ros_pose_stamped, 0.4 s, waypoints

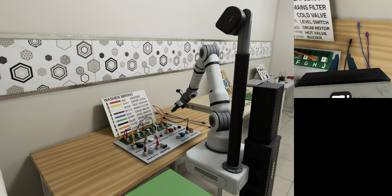R 551 -182 933, 66 14 -74, 19 -98 -1, 26. Base. Camera -384 958 1415, 72 -65 -25, -68 -73 -3
pose: {position: {x: 0.5512, y: -0.1820, z: 0.9326}, orientation: {x: -0.928, y: -0.087, z: -0.359, w: 0.041}}
gripper: {position: 0.0258}
base: {forward: 0.0000, left: 0.0000, turn_left: 0.000}

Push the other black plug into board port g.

pose: {position: {x: 0.5594, y: -0.1883, z: 0.9062}, orientation: {x: -0.905, y: -0.039, z: -0.424, w: 0.024}}
base: {forward: -0.0002, left: 0.0000, turn_left: -0.001}
